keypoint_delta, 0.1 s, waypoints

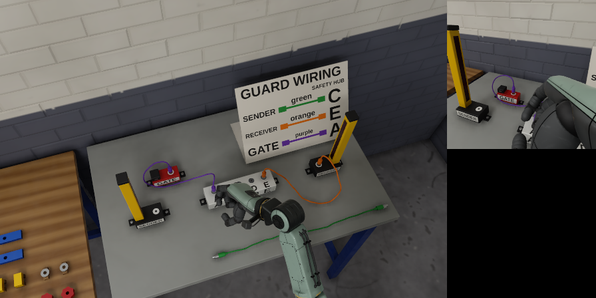R -17 1212 529, -54 84 -9, -33 -10 94, 12, tips 22 34 128, 24 79 131, 8 52 90, -13 48 80. Base. Camera 1376, -1 85 53, 100 1 0

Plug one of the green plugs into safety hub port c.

R510520490498500504502500496t500499500i500500499m500500499r500500499 B500500500
